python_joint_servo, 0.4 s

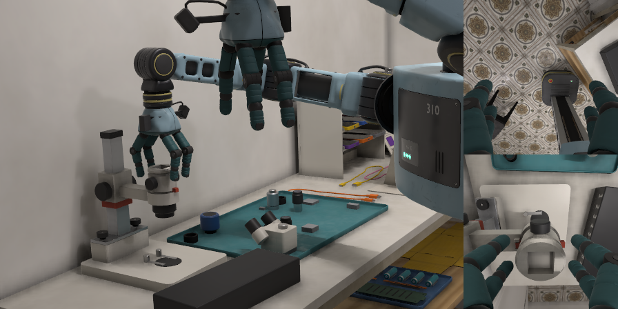R joints 101 66 -88 86 94 -101 -109, 496 -399 220, 0 1 -100, -62 78 1, 72, tips 19 -44 131, 19 44 131, -19 44 131, -19 -44 131. L joints 132 34 -102 66 -62 115 -56, 495 237 430, 0 0 -100, 0 -100 0, 112, tips 19 66 131, 19 -66 131, -19 -66 131, -19 66 131. Torso joints 625. Base. Camera 773 1108 567, -27 -94 -20, -96 28 -5
right.servo_j([1.756, 1.157, -1.541, 1.496, 1.640, -1.767, -1.896])
right.gripper.move(0.072)
right.move_thumb(0.019, -0.044, 0.131)
right.move_index(0.019, 0.044, 0.131)
right.move_middle(-0.019, 0.044, 0.131)
right.move_ring(-0.019, -0.044, 0.131)
left.servo_j([2.310, 0.599, -1.789, 1.148, -1.089, 2.004, -0.982])
left.gripper.move(0.112)
left.move_thumb(0.019, 0.066, 0.131)
left.move_index(0.019, -0.066, 0.131)
left.move_middle(-0.019, -0.066, 0.131)
left.move_ring(-0.019, 0.066, 0.131)
torso.move(0.625)
base.move(0.000, 0.000, 0.000)

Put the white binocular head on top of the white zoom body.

right.servo_j([1.806, 1.136, -1.538, 1.468, 1.655, -1.816, -1.898])
right.move_thumb(0.019, -0.045, 0.130)
right.move_index(0.019, 0.045, 0.131)
left.servo_j([2.310, 0.600, -1.789, 1.150, -1.089, 2.004, -0.981])
